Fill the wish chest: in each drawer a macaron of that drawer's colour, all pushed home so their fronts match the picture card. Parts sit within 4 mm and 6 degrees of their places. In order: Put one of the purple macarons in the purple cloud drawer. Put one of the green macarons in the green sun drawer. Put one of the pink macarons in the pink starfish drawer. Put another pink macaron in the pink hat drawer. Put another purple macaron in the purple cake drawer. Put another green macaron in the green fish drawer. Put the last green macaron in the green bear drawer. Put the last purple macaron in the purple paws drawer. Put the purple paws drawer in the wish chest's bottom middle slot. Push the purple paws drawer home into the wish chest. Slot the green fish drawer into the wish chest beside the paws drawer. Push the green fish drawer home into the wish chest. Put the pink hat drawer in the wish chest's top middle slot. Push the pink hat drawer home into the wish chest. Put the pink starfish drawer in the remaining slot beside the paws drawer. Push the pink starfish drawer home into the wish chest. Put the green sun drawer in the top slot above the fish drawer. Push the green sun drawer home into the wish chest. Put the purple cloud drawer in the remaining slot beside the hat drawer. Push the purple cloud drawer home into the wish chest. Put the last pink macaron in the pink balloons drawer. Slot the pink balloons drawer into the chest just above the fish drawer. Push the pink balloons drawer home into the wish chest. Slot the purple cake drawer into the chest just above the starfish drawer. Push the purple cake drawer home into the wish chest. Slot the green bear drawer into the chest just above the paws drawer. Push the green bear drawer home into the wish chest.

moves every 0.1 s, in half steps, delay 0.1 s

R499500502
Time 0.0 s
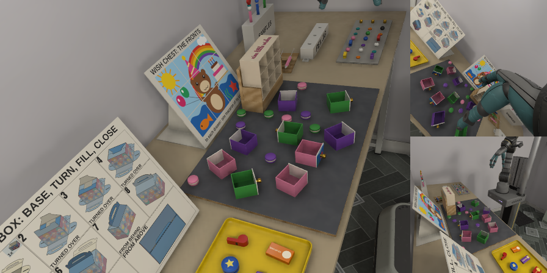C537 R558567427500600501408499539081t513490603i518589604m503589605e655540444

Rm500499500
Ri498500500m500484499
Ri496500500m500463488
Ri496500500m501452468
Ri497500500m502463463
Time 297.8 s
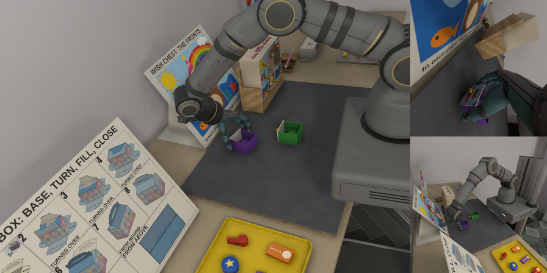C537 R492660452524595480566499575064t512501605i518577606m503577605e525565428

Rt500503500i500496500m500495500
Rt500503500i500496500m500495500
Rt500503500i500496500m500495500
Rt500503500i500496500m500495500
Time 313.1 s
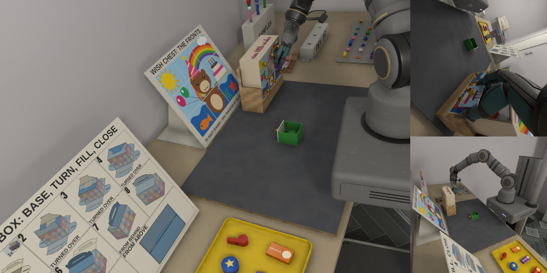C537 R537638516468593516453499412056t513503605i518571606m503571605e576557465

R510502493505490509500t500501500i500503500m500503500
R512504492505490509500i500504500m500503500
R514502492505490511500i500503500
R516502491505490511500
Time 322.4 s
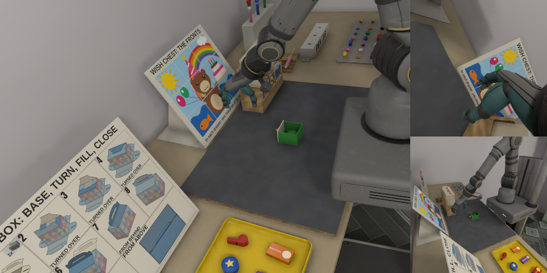C537 R498636459508597522406500534063t513502604i518577606m503577605e561532410

R495498495511540495500t500498500i500502500m500502500
R494498493513546494500i500501500m500501500
R494496493513548494500i500501500m500501500e446568361
R496498493513550494500t500499500e450580369
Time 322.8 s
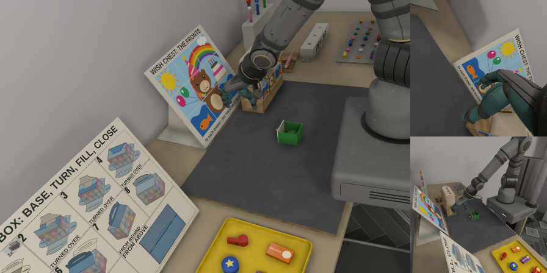C537 R498636458515596524413501550066t513500604i518579606m503579605e555535398

R498500494510550493500e456588381
R500504494509550493500e460590403
R501504498509550493500e463588421
R504506499507550494500
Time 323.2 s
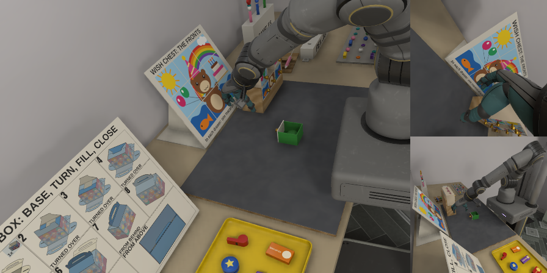C537 R498636457526593524432500573068t513499604i518579606m503579605e547551376

R509506502505552495500
R517508501503552495500
R524508504503552495500
R530510504503552495500
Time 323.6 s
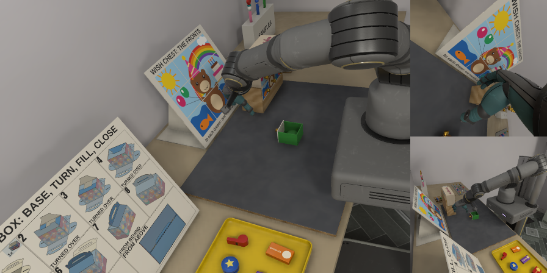C537 R500637457534592518454499589068t513499604i518579606m503579605e542562370

R535512505500552494500
R537514506500552494500
R540514508500552494500
R541516507501550496500
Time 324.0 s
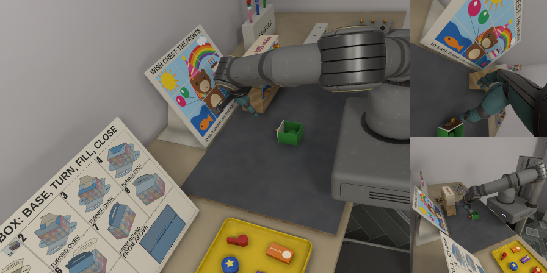C537 R505639457541591509480500598068t513499604i518579606m503579605e538568370

R543516506501550496500
R543520505499552496500
R542522503499552496500
R540524501498552494500e471532521
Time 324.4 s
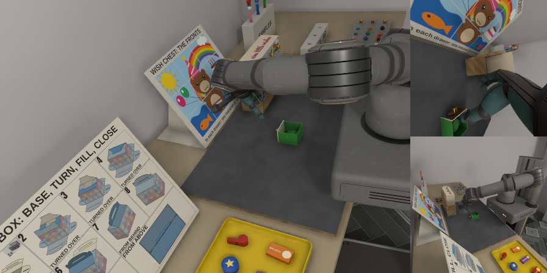C537 R511641457543590499504499600068t513499604i518579606m503579605e535572371

R535526498499550496500e471532521
R532530495499546496500
R527534492499540496500
R521536492499534496500
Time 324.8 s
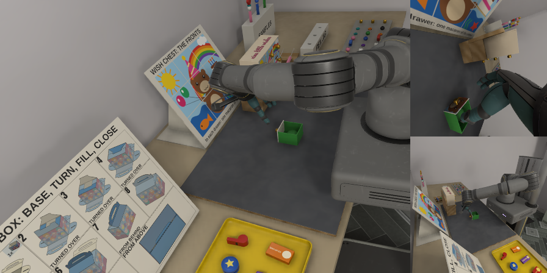C537 R517646456543589486533499594068t513499604i518579606m503579605e530577375

R517536493499528496500
R513530494498522499500
R509522495498516501500
R506512498498510501500
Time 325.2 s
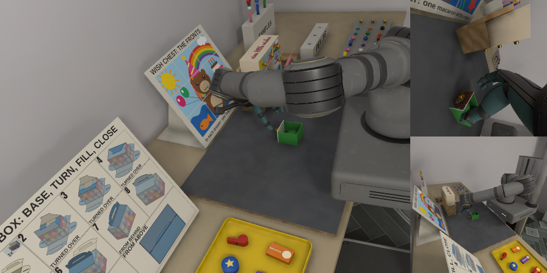C537 R520651455542588479547499588068t513499604i518579606m503579605e527580378

hold
hold
hold
hold
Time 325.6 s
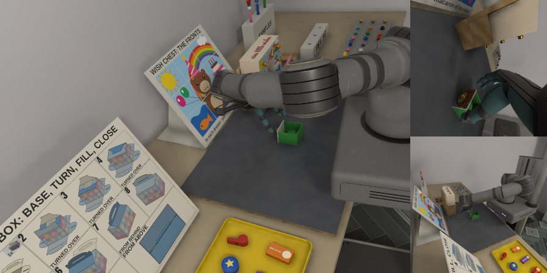C537 R520652454541588477549500587068t513499604i518579606m503579605e527580378

hold
R501500502
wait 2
R506508500
R510518499
R515528496
R519534493
R519532493502498499500
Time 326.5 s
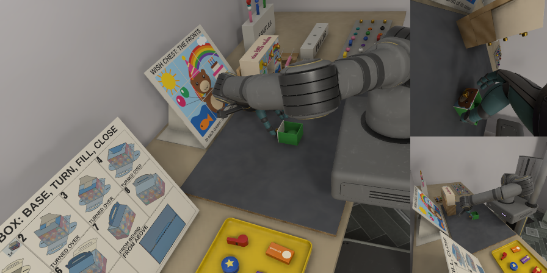C537 R522656454541588477549500587068t513499604i518579606m503579605e527582378

R517528493
R512520497
R506510498500500500500
hold
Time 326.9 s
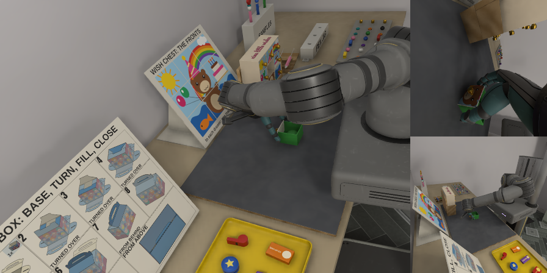C537 R524659453542588478549499587068t513499604i518579606m503579605e527583377

R501500502t500503500i500498500m500497500
Rt500505500i500496500m500495500
R501500502t500505500
Rt500505500i500496500m500495500
Rt500505500i500496500m500495500
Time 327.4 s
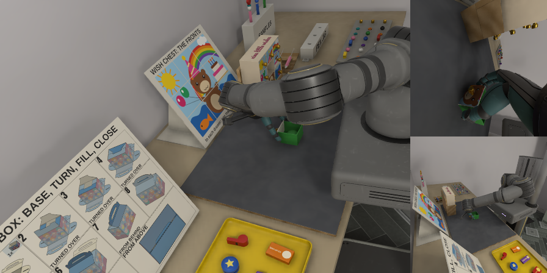C537 R524660453542588478549499587058t513504604i518575606m503574605e527583377

Rt500505500i500496500m500495500
Rt500505500i500496500m500495500
Rt500505500i500496500m500495500
Rt500499500i500496500m500500499
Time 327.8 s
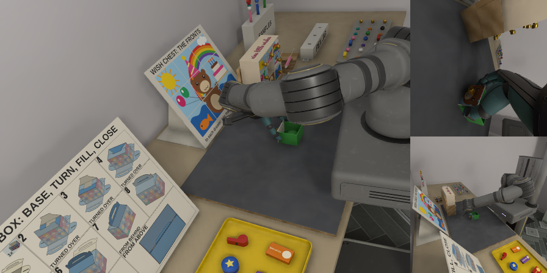C537 R524660453542588478549499587051t513507604i518571606m503570606e527583377

Ri500496500m500501500
Rt500504500i500499500m500498500
Rt500510500i500497500m500496500
Rt500513499i500496499
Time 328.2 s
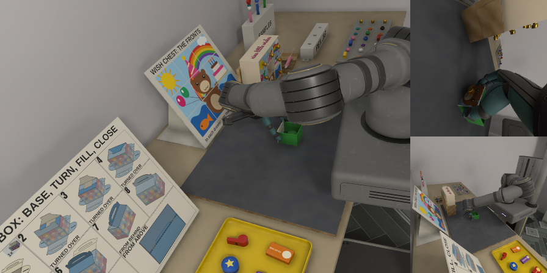C537 R524660453542588478549499587050t513507604i518569606m503570605e527583377

Rt500511499
Ri499494499m500495499
R501498502
R499486502500498500500
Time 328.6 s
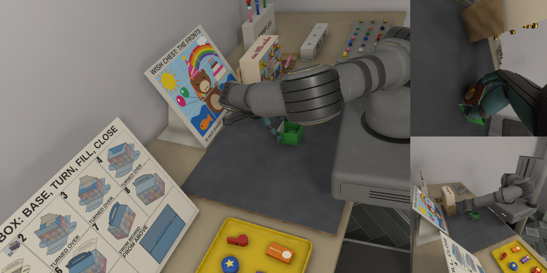C537 R524660453542588478549499587048t513509604i518569605m503569605e527583377

R497470503500496500500
R493448504500490500500
R487434504500482500500e522472481
R476434503499470498500e526472476
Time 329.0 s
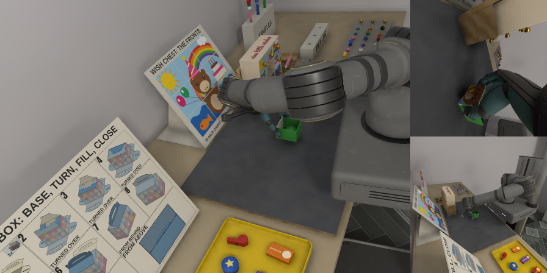C537 R524655453542588479546499589048t513509604i517569605m503569605e528581376

R463444502500458500500e528476473
R451460502500450500500e526480474
R442472502500448500500
R440482502500446500500
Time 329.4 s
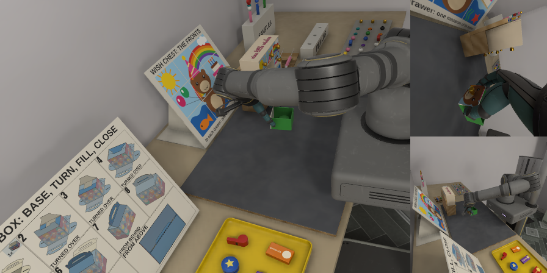C537 R517646454546588490523499597048t513509604i517569605m503569605e533576371

R440486502500446500500
R442488502500446500500
R445490503500446500500
R447490505500446500500
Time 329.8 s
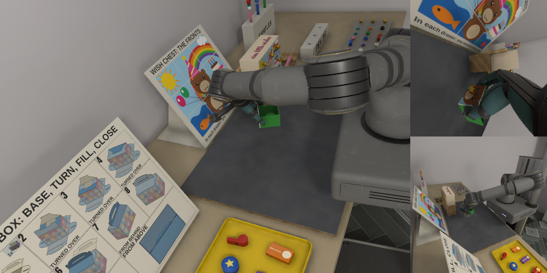C537 R508644454547588503495499600048t513509604i517569605m503569605e536574369

R452490505500446500500
R454490505500446500500
R455490504500446500500
R455492504500446500500
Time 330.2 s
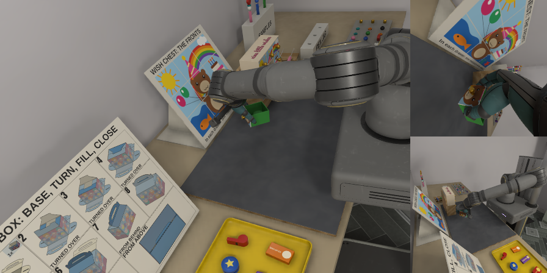C537 R501643455545588515470499595048t513509604i517569605m503569605e537571369

R456492506500446500500
R458492508501446502500
R458490508501446502500
R463490508501446502500
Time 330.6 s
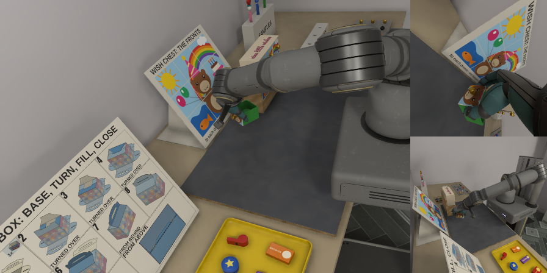C537 R495642456539588527444499583048t513509604i517569605m503569605e539566370

R465490508500446500500
R471492506500446500500
R474492505500446500500
R480494504500446500500
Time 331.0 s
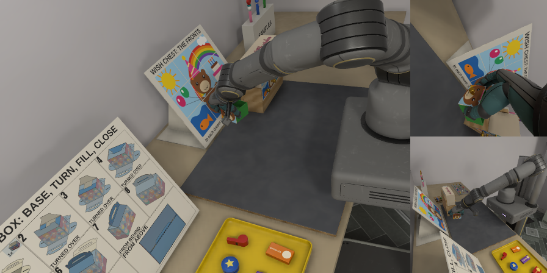C537 R489640457530588537423499564048t513509604i517569605m503569605e541558374

R487496504498446501500
R494498502498446501500
R501500502499446502500
R504498501499446502500
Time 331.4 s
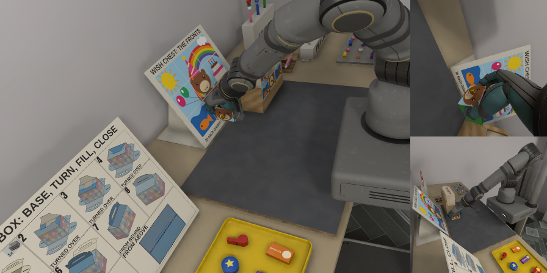C537 R487640457518588544408500539048t513509604i517569605m503569605e543548384

R507498502501446502500
R509498502500446500500
R511500503500446500500
R514498504498446501500
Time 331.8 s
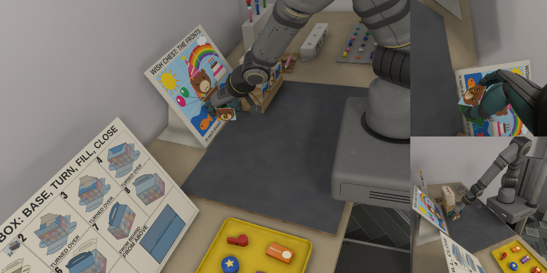C537 R487640458505588548401499512048t513509604i517569605m503569605e548539398

R516498506499446502500
R519496507499446502500i501495500
R521498509499446502500
R524500510498446501500
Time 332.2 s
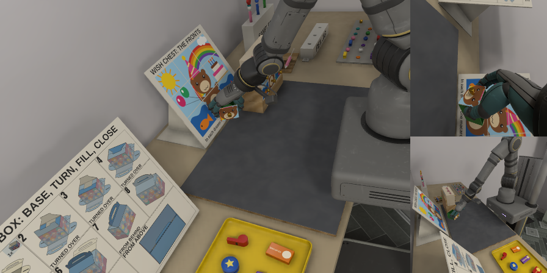C537 R489640459488588547402498479048t513509604i518569605m503569605e554534414

R528502511499446498500
R531502514499444498500
R535502515499444498500
R538502516498444499500
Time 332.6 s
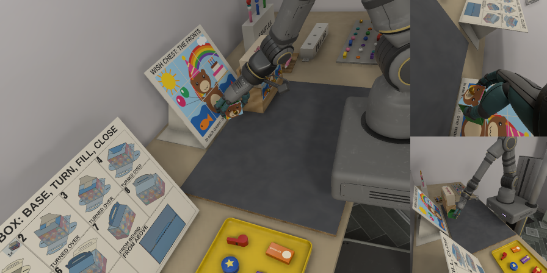C537 R493640460477588543410498455048t513509604i518569605m503569605e555534419

R547502518498446499500
R567502523498448499500
R593500526500450500500
R616498529500456500500
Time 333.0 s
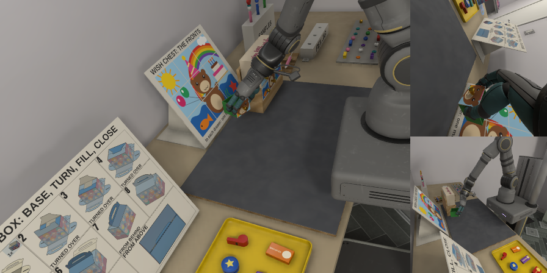C537 R502640463465588533429498430048t513509604i518569605m503569605e555536425

R634494533500462500500
R639494544500468500500
R638492555499472498500
R627492574499478498500
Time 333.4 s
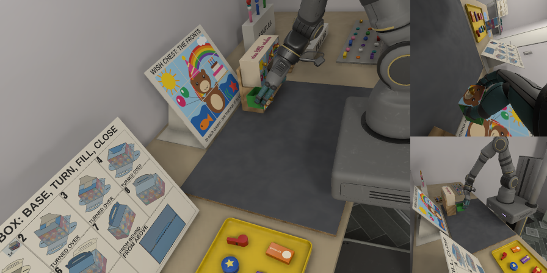C537 R522639469459588526444498417048t513509604i518569605m503569605e557536431

R615490592499482498500
R598490605500488500500
R583492610500490500500
R563494605
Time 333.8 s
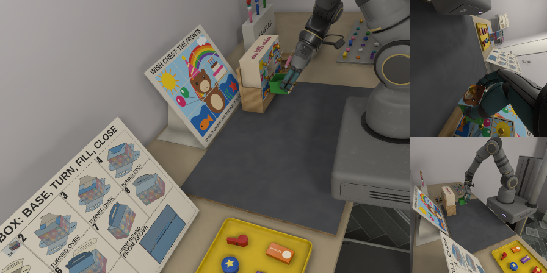C537 R537638481457588522451498413048t513509604i518569605m503569605e556540439

R544496596
R514498577
R485500558
R472500539
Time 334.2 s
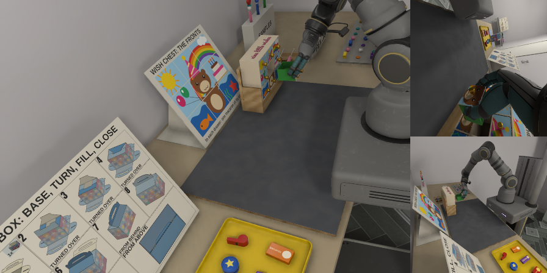C537 R543637496457588521453498412048t513509604i518569605m503569605e556547450

R470502525
hold
hold
hold
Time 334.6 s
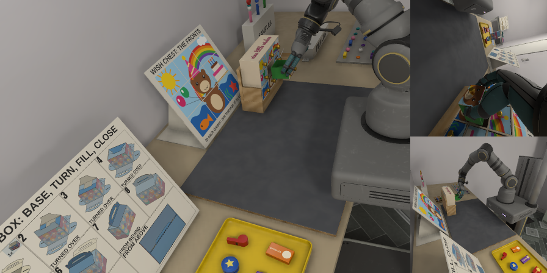C537 R539637500457588521452498412048t513509604i518569605m503569605e554550452

hold
R498498501
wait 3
R500498500501500502500
R498498499503500503500
R498498499504500505500
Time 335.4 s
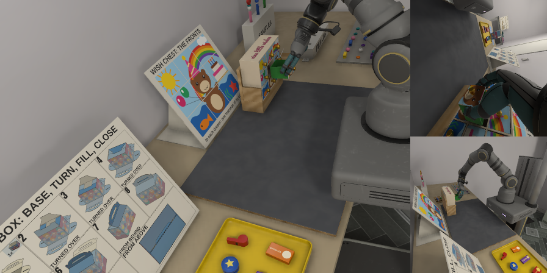C537 R539637500457588522452498412048t513509604i518569605m503569605e554550452

hold
R498500499503500503500
R498500499503500503500
R498500499503500503500
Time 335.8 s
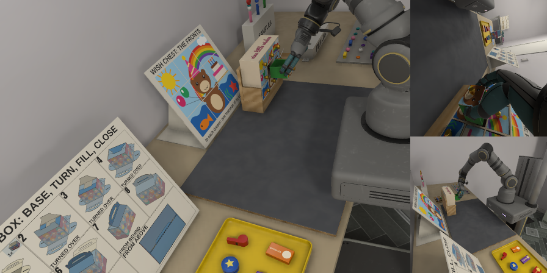C537 R538637500455586523452499412048t513509604i518569605m503569605e555550452

R496498499504500505500
hold
R496498499504500505500
hold
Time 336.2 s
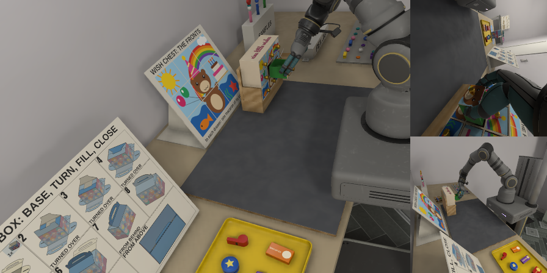C537 R538637500453585525452499412048t513509604i518569605m503569605e555549451

R498500501
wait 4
R498502501
R498502501502500501500
hold
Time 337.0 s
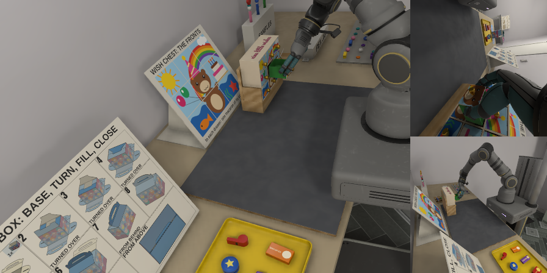C537 R538637500452584525452499412048t513509604i518569605m503569605e555549451

R497500503
R493500504
R490500507t501510499i499495500
R488500508
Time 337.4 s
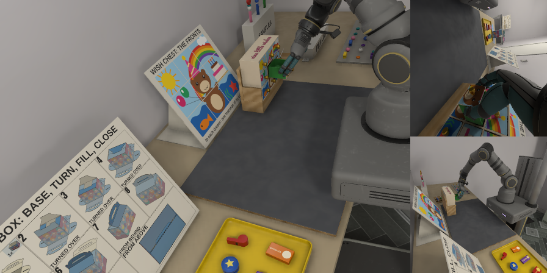C537 R537637500451583526452500412048t513509604i518569605m503569605e555549452

R486500508
R486498508e490508501
R486500508
R486500508
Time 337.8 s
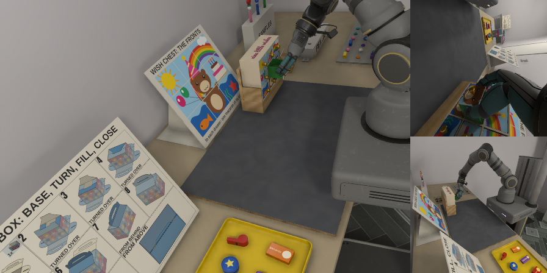C537 R535637501451583526452500412048t513509604i518569605m503569605e554550452

R486500508
R486500508
R486500508
R486500508
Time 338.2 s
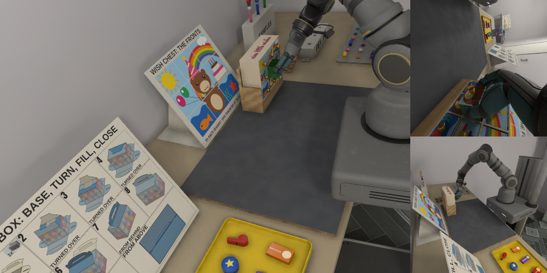C537 R533637502451583526452500412048t513509604i518569605m503569605e553551452

R486500508
R488498508
R489498505
hold
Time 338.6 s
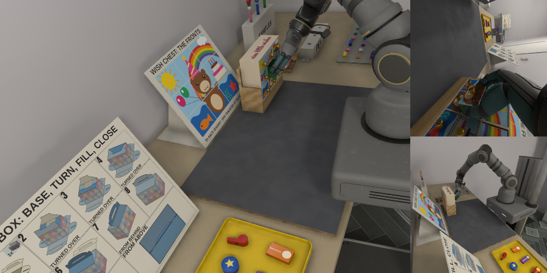C537 R531637504451583526452500412048t513509604i518569605m503569605e553552452

hold
R498500501
hold
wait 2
Rt499509500i500494500
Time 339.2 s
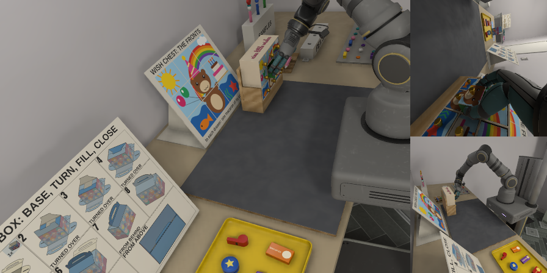C537 R530637504451583526452500412048t514509604i518569605m503569605e552552452

hold
hold
Rt500505500i500497500m500498500
Rt501500500i500501500m500501500
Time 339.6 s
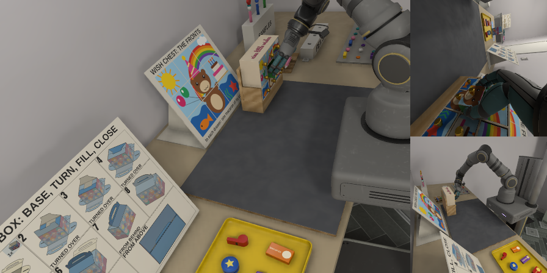C537 R530637504451583526452500412048t513508605i518569606m503569605e552552452

R498500499t501499500
Rt501499500i500502500m500502500
Rt500498500i500503500m500502500
R500500500t500497500i500503500m500503500
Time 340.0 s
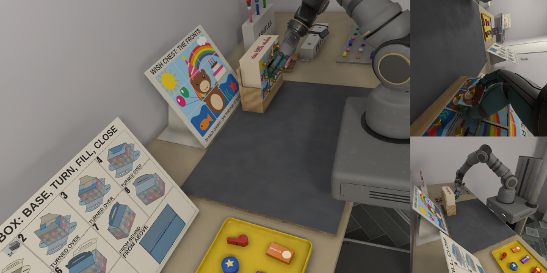C537 R530637504451583526452500412052t514507605i518571606m503571605e552552452

Rt500496500i500504500m500505500
Rt499497500
hold
hold
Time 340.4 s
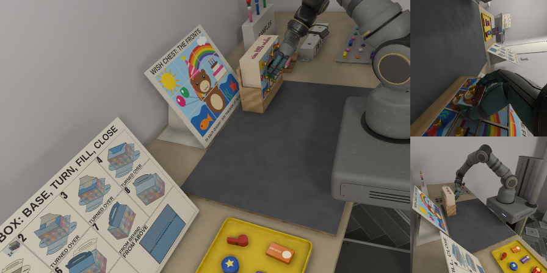C537 R530638504451583526452500412060t513503605i518575606m503576605e552552452

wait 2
R500500500
R502500499
R503502497500498500500
R507502496500494500500
R510502493501492502500
R515502494501488502500
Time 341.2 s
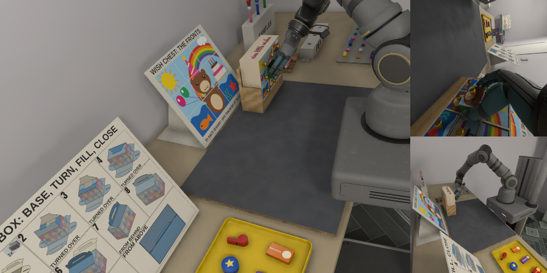C537 R531638503451583525454500411060t513503605i518575606m503576605e553552453

R517502493501488502500
R517502493501486502500
R517504493501486502500
R517504493501486502500
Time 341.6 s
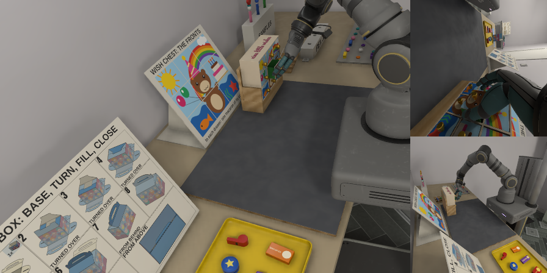C537 R533638502448583522460500409060t513503605i518575606m503576605e553553454

R517504493501488502500
R515504494499488502500
R512502497
R506502498500494500500
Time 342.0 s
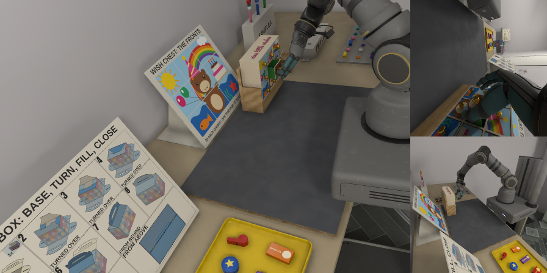C537 R536639501446582519466499406060t513503605i518575606m503576605e554554455

R502500499
R500500500500498500500
Rt500505500i500496500m501495500
Rt500510500i500490500m501489500
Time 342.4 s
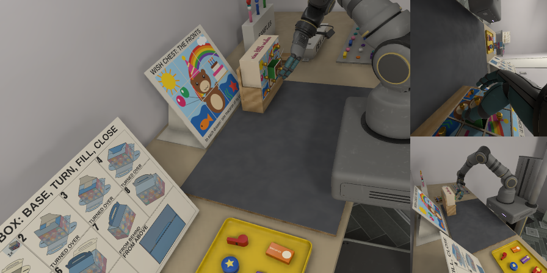C537 R536639501445582518468499405060t513503605i518575606m503576605e554554455

Rt500511500i500489500m500488500
Rt500510500i500489500m500488500
Rt500510500i500495500m500494500
Rt500505500i500494500m500494500
